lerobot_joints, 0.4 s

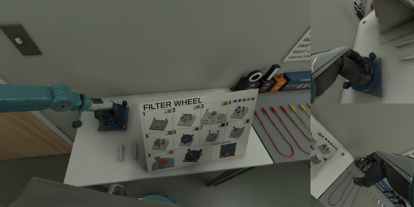R joints 39 57 5 99 71 -98 -11, 468 -438 343, 0 0 -100, 92 39 0, 34, tips 15 22 125, 24 72 125, 6 71 125. L joints 82 69 -114 110 63 -22 12, 418 279 82, -1 0 -100, -74 67 1, 38, tips 15 -20 124, 24 -73 125, 6 -73 125. Torso joints 372. Base. Head 10 52. Camera 121 14 621, 60 11 -79, 18 -98 0
{"right_j1.pos": 39.4, "right_j2.pos": 56.6, "right_j3.pos": 5.2, "right_j4.pos": 99.4, "right_j5.pos": 71.1, "right_j6.pos": -97.9, "right_j7.pos": -11.2, "right_grip.pos": 36, "right_thumb_x.pos": 15.2, "right_thumb_y.pos": 22.0, "right_thumb_z.pos": 124.6, "right_index_x.pos": 24.2, "right_index_y.pos": 71.7, "right_index_z.pos": 125.5, "right_middle_x.pos": 6.1, "right_middle_y.pos": 71.2, "right_middle_z.pos": 125.2, "left_j1.pos": 82.0, "left_j2.pos": 69.0, "left_j3.pos": -114.3, "left_j4.pos": 110.1, "left_j5.pos": 62.9, "left_j6.pos": -22.1, "left_j7.pos": 12.0, "left_grip.pos": 39, "left_thumb_x.pos": 14.6, "left_thumb_y.pos": -20.5, "left_thumb_z.pos": 124.4, "left_index_x.pos": 24.2, "left_index_y.pos": -73.1, "left_index_z.pos": 125.4, "left_middle_x.pos": 6.0, "left_middle_y.pos": -72.8, "left_middle_z.pos": 125.5, "t1.pos": 372.4, "forward.pos": 0.0, "left.pos": 0.0, "turn_left.pos": 0.0, "pan.pos": 10.4, "tilt.pos": 52.1}

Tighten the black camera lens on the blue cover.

{"right_j1.pos": 39.4, "right_j2.pos": 56.6, "right_j3.pos": 5.2, "right_j4.pos": 99.4, "right_j5.pos": 71.1, "right_j6.pos": -97.9, "right_j7.pos": -11.3, "right_grip.pos": 36, "right_thumb_x.pos": 15.4, "right_thumb_y.pos": 22.1, "right_thumb_z.pos": 124.3, "right_index_x.pos": 23.8, "right_index_y.pos": 71.6, "right_index_z.pos": 125.2, "right_middle_x.pos": 6.2, "right_middle_y.pos": 71.0, "right_middle_z.pos": 125.2, "left_j1.pos": 83.1, "left_j2.pos": 68.7, "left_j3.pos": -115.5, "left_j4.pos": 109.4, "left_j5.pos": 66.7, "left_j6.pos": -21.4, "left_j7.pos": 7.5, "left_grip.pos": 28, "left_thumb_x.pos": 14.6, "left_thumb_y.pos": -26.5, "left_thumb_z.pos": 124.4, "left_index_x.pos": 24.2, "left_index_y.pos": -68.1, "left_index_z.pos": 125.4, "left_middle_x.pos": 6.0, "left_middle_y.pos": -67.8, "left_middle_z.pos": 125.5, "t1.pos": 372.4, "forward.pos": 0.2, "left.pos": -0.2, "turn_left.pos": 0.0, "pan.pos": 10.3, "tilt.pos": 52.1}
